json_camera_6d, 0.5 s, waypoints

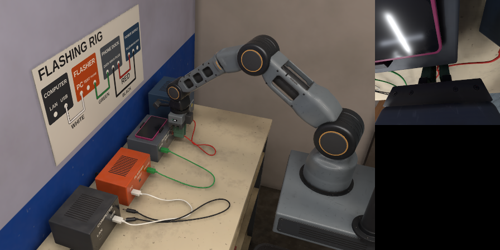R -29 29 1407, 0 83 56, 34 -53 78, 10. Base. Camera 871, 0 -82 -57
{"arm": {"position": [-0.029, 0.029, 1.407], "rotation": [-0.939, -0.197, 0.282, 0.344, -0.530, 0.775], "gripper": 0.010}, "base": [0.000, 0.000, 0.000]}

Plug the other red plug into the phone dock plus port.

{"arm": {"position": [-0.038, 0.026, 1.409], "rotation": [-0.939, -0.205, 0.276, 0.344, -0.534, 0.773], "gripper": 0.000}, "base": [0.000, 0.000, 0.000]}
